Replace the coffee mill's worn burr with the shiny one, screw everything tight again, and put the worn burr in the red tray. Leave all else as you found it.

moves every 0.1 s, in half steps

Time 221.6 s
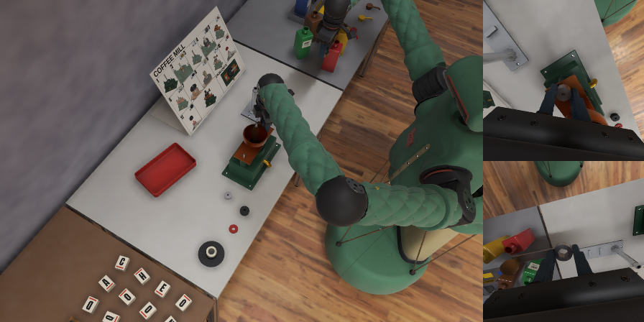C559 R593791538500600500450500414033e664773635 L538817469500600500530500405026e575726353

L500498498500454500500
L500498498500438500500e509478525
L500498498500426500500
L502498498500414500500e518466535
L502498498500410500500
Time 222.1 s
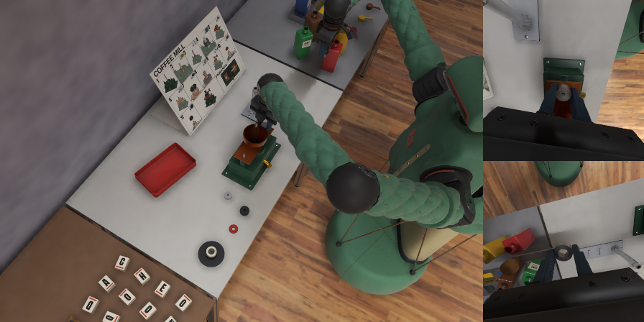C559 R593791538500600500450500414033e664774635 L538817469500600500582500443026e580718357

L502498498500412500500e521462539
L502498498500414500500
L502498498500416500500e523464543
L502498496500428500500
L502498496500442500500
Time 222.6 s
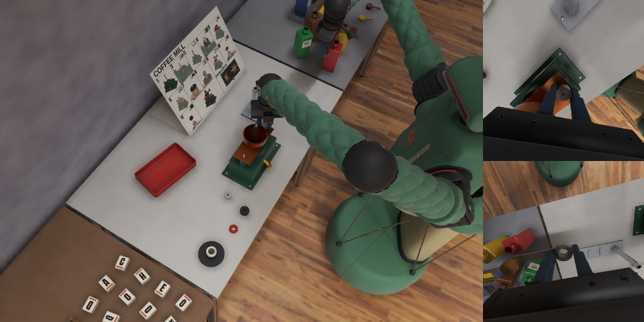C559 R593791538500600500450500414033e664774635 L538817469500600500599500513026e588707365

L502498496500460500500
L502498496500480500500
Le494502515
hold
hold
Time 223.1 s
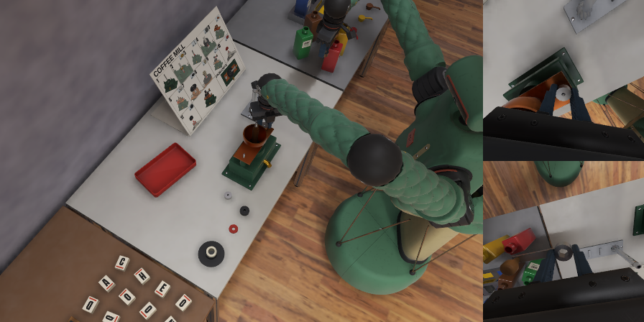C559 R593791538500600500450500414033e664773635 L538817469500600500597500526026e590704368

L502498498500502500515
L502498498500502500510
hold
hold
hold
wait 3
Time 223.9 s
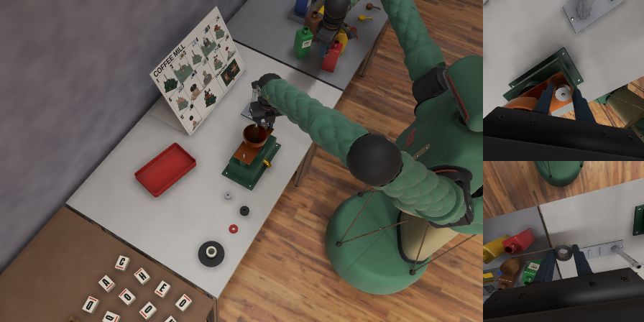C559 R593791538500600500450500414033e664773635 L538817469500600500597500525036e590704368

L502498496500508500500
L502498496500526500500
L500498498500544500500
L501496496500562500500e466538482
L502498498500576500500
